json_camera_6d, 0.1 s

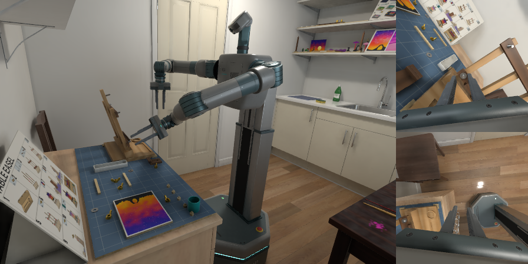R -253 -167 1474, -5 95 31, 96 -4 29, 30. L -332 41 1154, -81 46 -36, -48 -88 -6, 35. Base. Camera 1324, 5 -95 -31
{"right": {"position": [-0.253, -0.167, 1.474], "rotation": [-0.285, -0.307, 0.908, 0.957, -0.045, 0.286], "gripper": 0.030}, "left": {"position": [-0.332, 0.041, 1.154], "rotation": [0.342, -0.124, -0.932, -0.477, -0.877, -0.058], "gripper": 0.035}, "base": [0.000, 0.000, 0.000]}

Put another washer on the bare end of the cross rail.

{"right": {"position": [-0.253, -0.167, 1.473], "rotation": [-0.285, -0.308, 0.908, 0.957, -0.044, 0.286], "gripper": 0.030}, "left": {"position": [-0.311, 0.044, 1.138], "rotation": [0.395, 0.117, -0.911, -0.601, -0.717, -0.353], "gripper": 0.035}, "base": [0.000, 0.000, 0.000]}
